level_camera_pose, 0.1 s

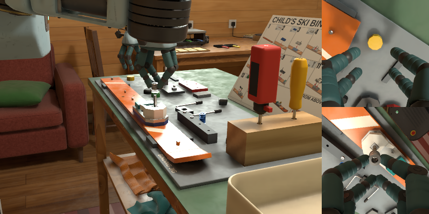R -7 199 840, 0 100 0, -91 0 42, 12, tips 18 -15 130, 19 13 131, -19 7 131, -19 -4 131. L -105 251 1327, 0 100 1, 65 0 76, 43, tips 19 30 131, 19 -30 131, -19 -30 131, -19 30 131. Base. Camera 1140, 0 30 95, 100 0 0
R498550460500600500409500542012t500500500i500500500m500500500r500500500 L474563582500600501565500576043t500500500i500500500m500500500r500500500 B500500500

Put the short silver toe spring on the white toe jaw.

R498550460500600500409500542000t500509497i500484493m500486493r500515492 L474563582500600501565500576044
